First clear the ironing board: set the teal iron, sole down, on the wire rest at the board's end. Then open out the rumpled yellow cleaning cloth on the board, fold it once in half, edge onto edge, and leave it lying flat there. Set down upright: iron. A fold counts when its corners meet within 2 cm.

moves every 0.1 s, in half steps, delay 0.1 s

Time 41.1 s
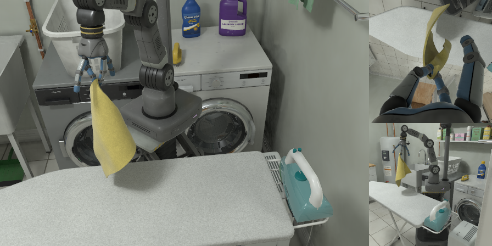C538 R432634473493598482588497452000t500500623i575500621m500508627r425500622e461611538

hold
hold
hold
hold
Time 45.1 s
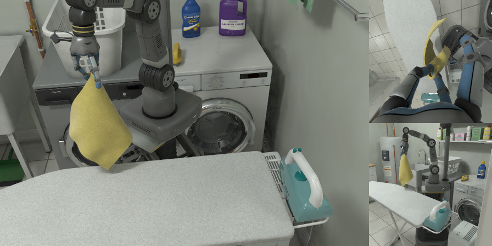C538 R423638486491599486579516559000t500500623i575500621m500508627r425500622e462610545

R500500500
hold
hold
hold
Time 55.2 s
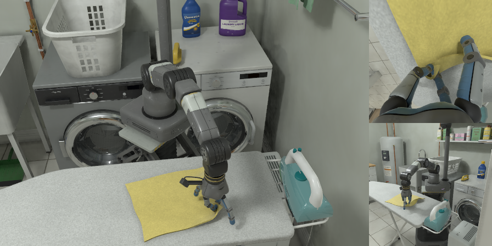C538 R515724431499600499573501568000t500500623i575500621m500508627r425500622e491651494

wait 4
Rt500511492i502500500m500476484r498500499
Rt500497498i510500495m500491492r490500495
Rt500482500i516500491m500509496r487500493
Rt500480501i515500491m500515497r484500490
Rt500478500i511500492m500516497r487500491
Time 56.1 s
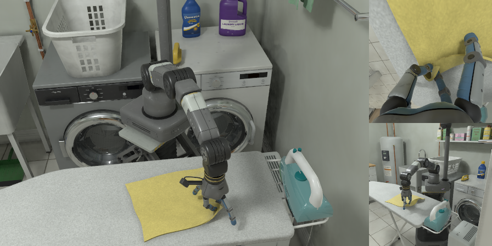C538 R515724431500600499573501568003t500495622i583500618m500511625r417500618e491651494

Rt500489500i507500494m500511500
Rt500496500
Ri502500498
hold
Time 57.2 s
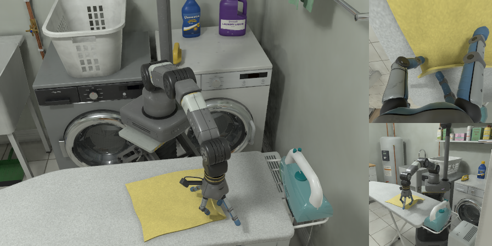C538 R515724431500600499573501568035t500476623i592500612m500524623r404500609e491651494

R535486510493504495500
R536484512492504493500
R536480512492506493500
R537474513492506493500
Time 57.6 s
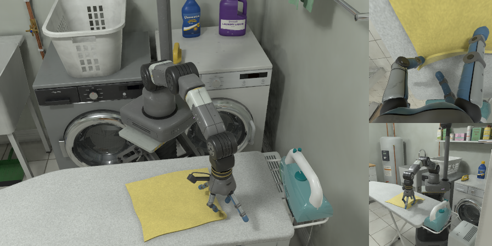C538 R523721433504600493575502566035t500476623i592500612m500524623r404500609e494646497

R535468517493508495500
R532462524493510495500
R527458531495514496500
R523454537501520497500
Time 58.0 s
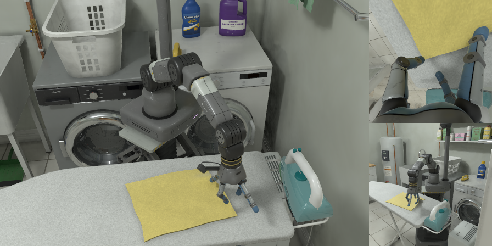C538 R530716436506599487579503561035t500476623i592500612m500524623r404500609e495641501

R518450545506524499500
R512446550507526501500
R508452546507524501500
R505464534504518500500
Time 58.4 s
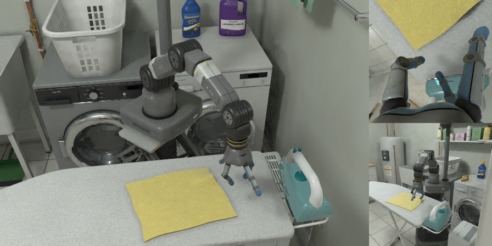C538 R535704447505599489589501545035t500476623i592500612m500524623r404500609e496632510

R503480517
R498492505502502499500
hold
hold
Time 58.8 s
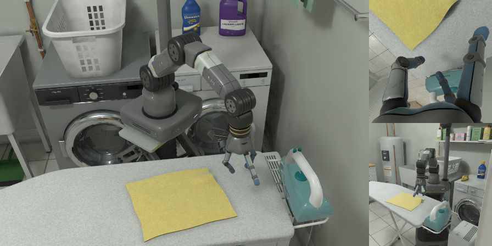C538 R536701450505599490592500539035t500476623i592500612m500524623r404500609e496630511

R489510513499502507500
R482522529497504515500
R475532541496506525500
R468540550496506530500
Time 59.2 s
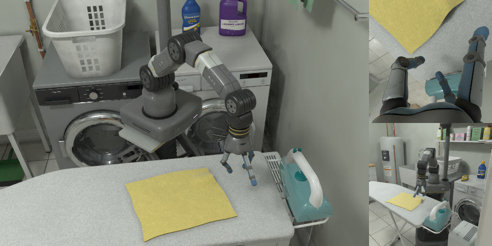C538 R534703453499599489592505538035t500476623i592500612m500524623r404500609e496629513

R464546555495506532500
R462548556496508534500
R466548554495508532500
R468546550494506531500
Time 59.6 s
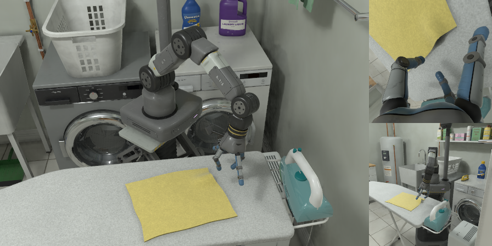C538 R525714465472595487590531532035t500476623i592500612m500524623r404500609e501628518

R473536538496506525500
R480522525498504517500
R487510514500502509500
hold
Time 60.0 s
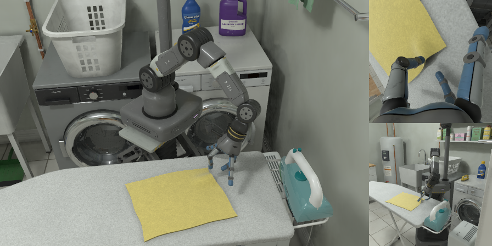C538 R520722473456589485584546528035t500476623i592500612m500524623r404500609e504631518

hold
hold
R488510491
R479522482
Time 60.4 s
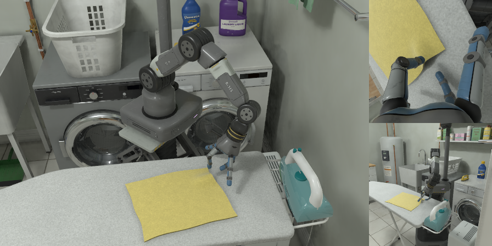C538 R520722473456589486584546528035t500476623i592500612m500524623r404500609e505631518

R473524481499500498500
R472518483
R473508488
R472502491
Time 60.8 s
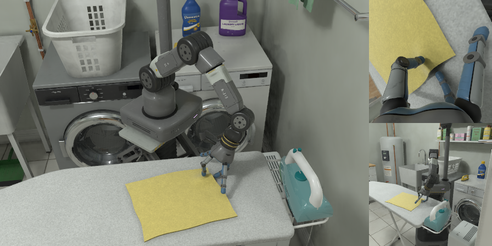C538 R514727469456589485585546527035t500476623i592500612m500524623r404500609e503632515

R472498491
R475498491
R484500495
hold
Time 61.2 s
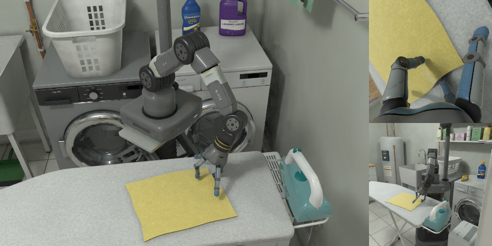C538 R509727467457589485585546527035t500476623i592500612m500524623r404500609e501631514

hold
hold
Rt500505500m500495500
hold
Rt500506500m500495500
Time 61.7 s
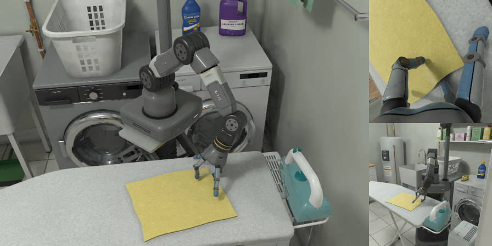C538 R509727467457589485585546527031t500478623i592500612m500523623r404500609e501631514

Rt500506500m500495500
Rt500505500m500495500
Rt500505500m500495500
Rt500505500m500495500
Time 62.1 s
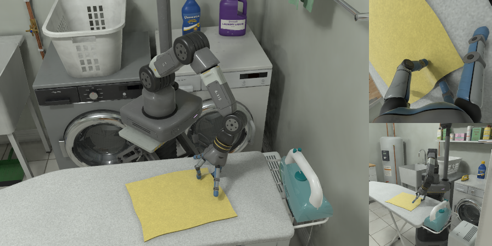C538 R509727467457589485585546527019t500485623i592500612m500517623r404500609e501631514

Rt500505500m500495500
Rt500506500m500494500
Rt500506500m500494500
Rt500506500m500494500
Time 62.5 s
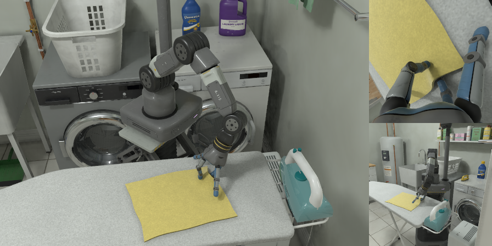C538 R509727467457589485585546527007t500491624i592500612m500511624r404500609e501631514

Rt500506499m500494499
Rt500507499m500493499
Rt500508499m500491501
Rt500509495m500488494
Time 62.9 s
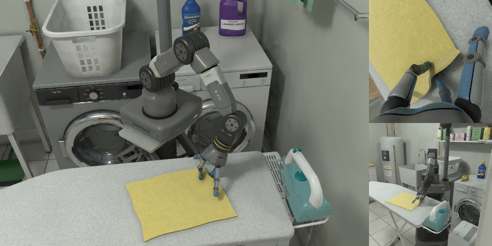C538 R509727467457589485585546527003t500493626i592500612m500510627r404500609e501631514

Rt500517491i501500499m500478487r503500502
Rt500523486i498500501m500470481r506500505
Ri496500503
Rt500521487i496500503m500470482r505500504
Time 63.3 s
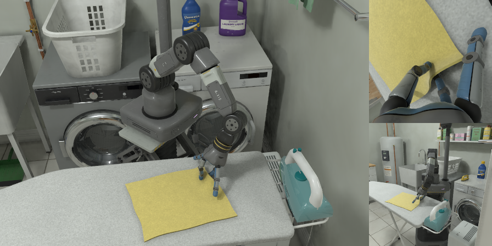C538 R509727467457589485585546527002t500494626i588500615m500509627r408500612e501631514

Rr505500504
Ri499500500r506500504
Rr506500504
hold
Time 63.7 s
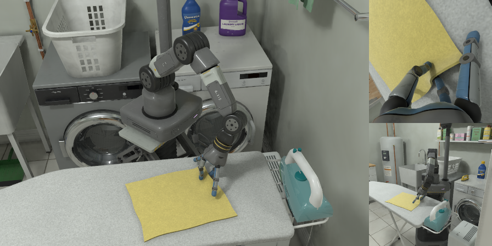C538 R509727467457589485585546527002t500494626i584500618m500509628r414500617e501631514

Ri502500499r504500502
hold
Rr503500502
Rr504500502
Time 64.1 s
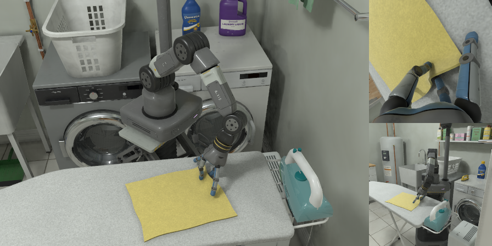C538 R509727467457589485585546527002t500495626i584500618m500510628r419500619e501631514

hold
Rm500469481r502500501
Rr502500501
hold
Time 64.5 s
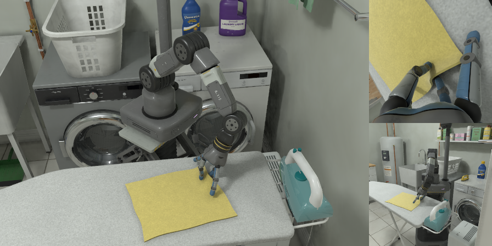C538 R509727467457589485585546527002t500495626i585500618m500510628r422500621e501631514

hold
hold
hold
hold
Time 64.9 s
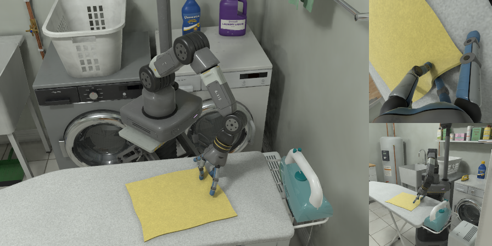C538 R509727467457589485585546527002t500495625i585500618m500510628r423500622e501631514

hold
hold
hold
R503486510
R508478518
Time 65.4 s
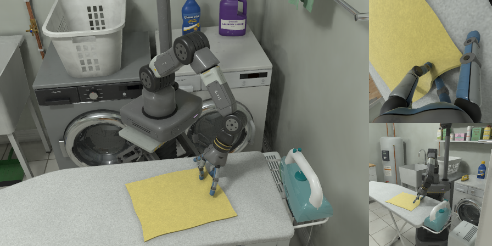C538 R509727467457589485585546527002t500496625i585500618m500510628r423500622e500630515

R513478527
R517484534
R522490538502500499500
R523494542
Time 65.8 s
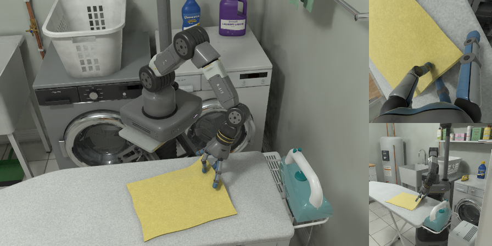C538 R513723473457589485585546527001t500496625i585500618m500511628r423500622e501628519

R522494538
R517494530
R507496517
R499498507
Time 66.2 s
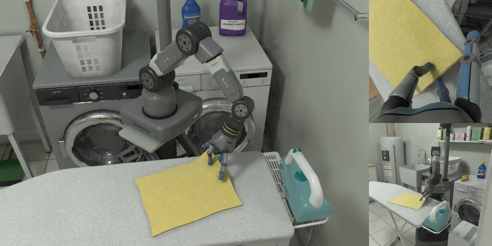C538 R517722480457589485585545528001t500496625i585500618m500511628r423500622e503627522

hold
hold
hold
hold
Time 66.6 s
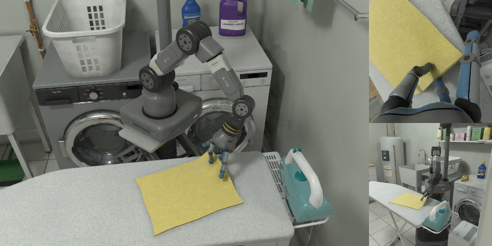C538 R517722481457589486585545528001t500497625i585500618m500511629r423500622e503627522

hold
hold
hold
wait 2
R488478495502502492500
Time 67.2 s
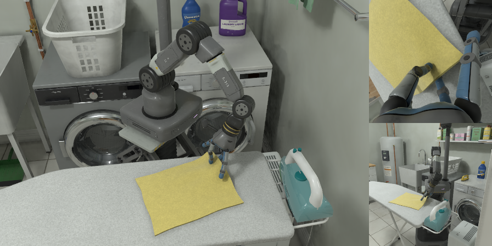C538 R517722481457589486585545528001t500497625i585500618m500511629r423500622e503627522

R476456490504502482500
R464442486507502475500
R457440485508502473500t500518489
R454444483508504473500
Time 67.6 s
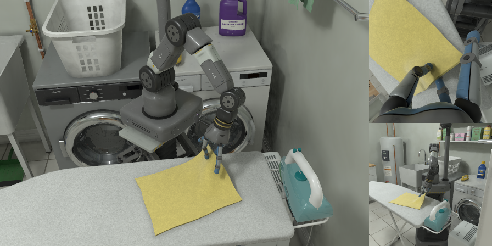C538 R512713479470595490591532528001t500497624i585500618m500512629r423500622e494621525

R451448482508504473500
R444454478508502473500
R437464478508502473500
R433474475508504473500
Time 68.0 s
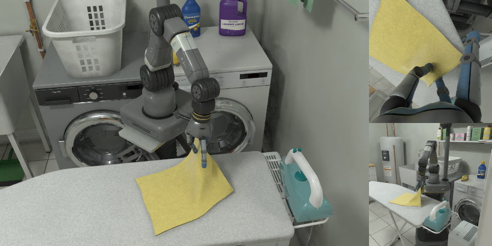C538 R502703475490599496596511527001t500498624i585500618m500512629r423500622e481614530

R432482474508504473500
R432492472508502473500
R430500473508502473500
R432508474508502473500
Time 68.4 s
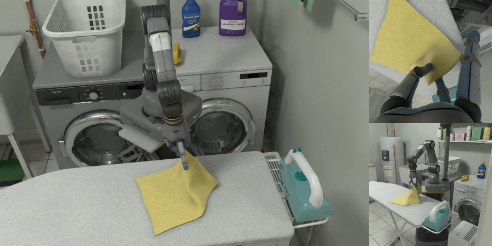C538 R488701469511599502596489524001t500498624i585500618m500512629r423500622e473613529

R434518473508502473500
R437528473506502474500
R441536476507502475500
R446544477505502481500
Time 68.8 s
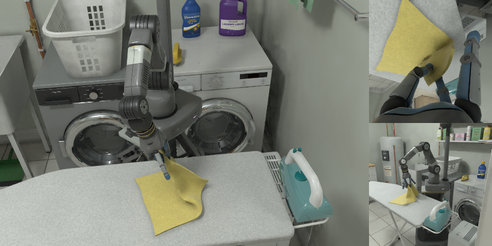C538 R473706463534594507591465521001t500499624i585500618m500513629r423500622e462619517

R452550479502502487500
R458554482501502493500
R463556487502502495500
R472550491
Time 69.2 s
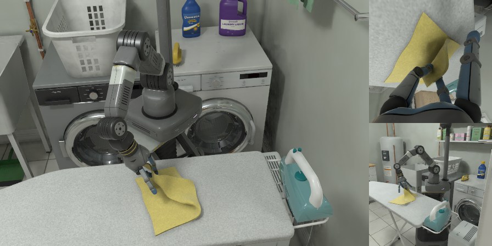C538 R463718459541591509589458519000t500499624i585500618m500513629r423500622e455628507

R480540493
R489522497
hold
hold
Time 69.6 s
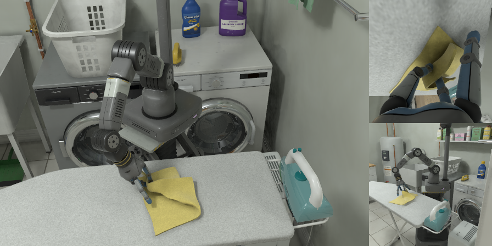C538 R461724457541591509589458519000t500499624i585500618m500513629r423500622e453631504

R501498502
hold
hold
hold
R501498502
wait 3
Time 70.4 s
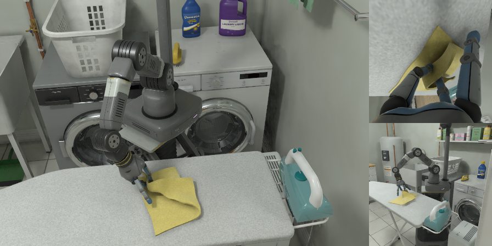C538 R461724458541591509589458519000t500499624i585500618m500513629r423500622e453631504

hold
Rt500513491i501500499m500470482r499500499
Rt500499497i504500497m500486490r491500495
Rt500483500i510500492m500507496r488500493
Rt500479500i510500492m500511494r489500493
Rt500477500m500514495r489500492
Rt500489499m500510498r490500492
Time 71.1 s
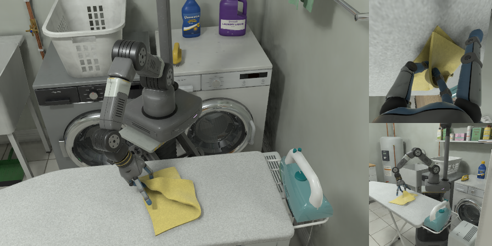C538 R461724458541591509589458519016t500486623i589500615m500515624r413500616e453631504

Rt500496500m500505500
Rt500501500
Ri504500497
hold
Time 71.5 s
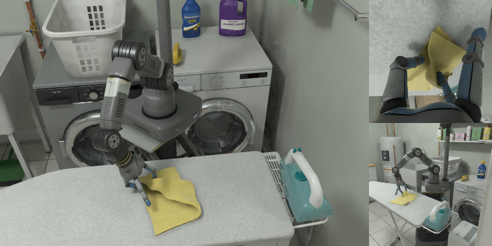C538 R461724458541591509589458519036t500475623i590500614m500524623r404500609e453631504

hold
R487498498498500508500i503500497
R474496494495500516500i503500497
R466492489495500524500i503500497
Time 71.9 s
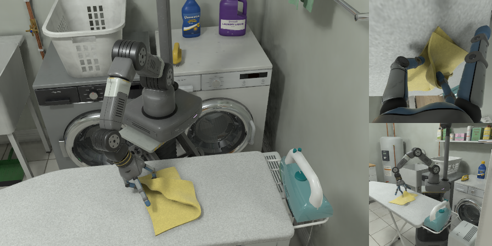C538 R460724457539592508590460519035t500476623i593500611m500525623r404500608e453631504

R463486487494498526500
R460476486494494526500
R465464490493490525500
R479452496492486523500
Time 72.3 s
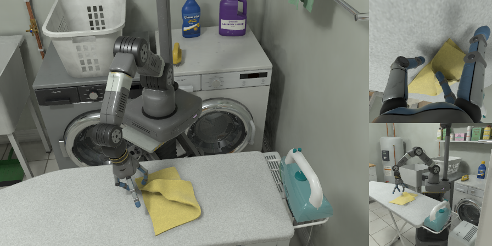C538 R452722454522597505595478522035t500476623i593500612m500525623r404500608e454629506

R499446503491482521500
R532450516488476520500
R562460532486472517500
R577468544486470517500
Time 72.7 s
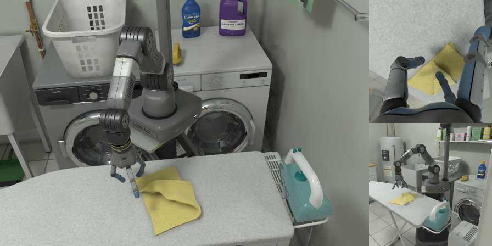C538 R451711455506600499593495536035t500476623i593500611m500525623r404500608e460622514

R583472545486470517500
R584478544485470515500
R583484541485470515500
R578496532486470517500
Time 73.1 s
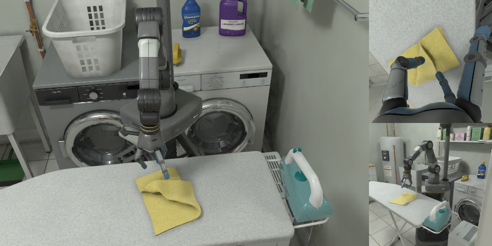C538 R471705465493599487580514558035t500476623i593500611m500525623r404500608e471612531

R574508525485470518500
R574518521485472518500
R573522519485472518500
R572524517485472518500
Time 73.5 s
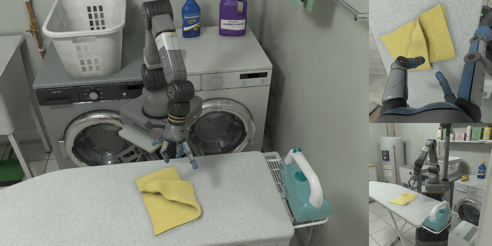C538 R486707470484595475565529570035t500476623i593500611m500525623r404500608e475612535

R566526516486474517500
R552530510491480512500
R534534504493486508500
R516536496
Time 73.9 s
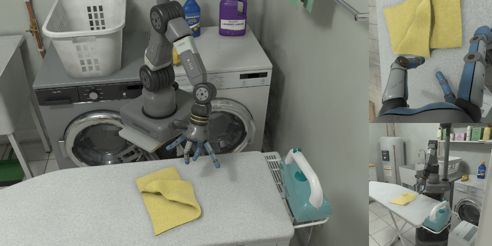C538 R500713472478590462547544577035t500476623i593500611m500525623r404500608e483614532

R504536491
R499522494
R497506499
hold
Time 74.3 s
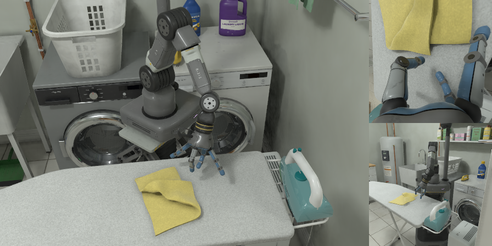C538 R502720471478589460544546578035t500476623i593500611m500525623r404500608e488617528

hold
hold
hold
R497498499
R496498497
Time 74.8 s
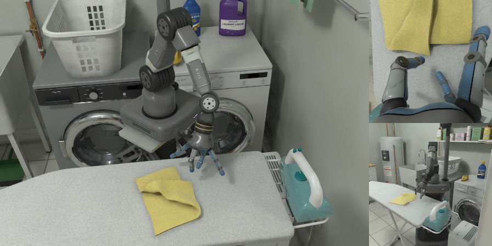C538 R502720471478589460544546578035t500476623i593500611m500525623r404500608e488617528

hold
hold
hold
R482498496498492501500
R466498492497484502500
